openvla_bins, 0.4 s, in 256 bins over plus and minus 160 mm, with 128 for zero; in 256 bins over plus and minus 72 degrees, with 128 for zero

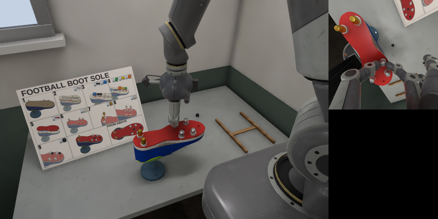R 38 30 742, 1 80 60, 15 -59 79, 14, tips 0 -20 175, 30 110 168, 0 17 178, -30 110 168. Base. Camera 656, -2 -81 -59

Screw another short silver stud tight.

128 128 128 127 61 78 22 128 127 129 128 128 128 128 128 128 128 128 128 128 128 128
